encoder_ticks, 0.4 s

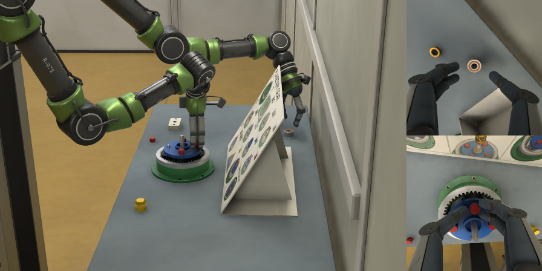R joints -42 17 91 30 -93 123, 429 144 84, 1 -12 -99, 26 -96 12, 18, tips 0 -19 144, 12 16 146, -12 16 146. L joints 24 38 53 38 -79 104, 680 418 58, 0 0 -100, 67 -74 0, 51, tips 0 35 145, 12 -34 146, -12 -33 147. Torso joints 668. Base. Camera 748 -1570 852, -16 91 -39, 99 16 -2
1573,2246,3083,2385,996,3443,18,0,-19,144,12,16,146,-12,16,146,2324,2477,2651,2486,1149,3232,51,0,35,145,12,-34,146,-12,-33,147,668,0,0,2048

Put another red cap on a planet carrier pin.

1574,2249,3105,2389,976,3454,19,0,-19,146,12,17,146,-12,17,146,2324,2477,2651,2486,1149,3232,52,0,34,145,12,-34,146,-12,-34,147,668,0,0,2048
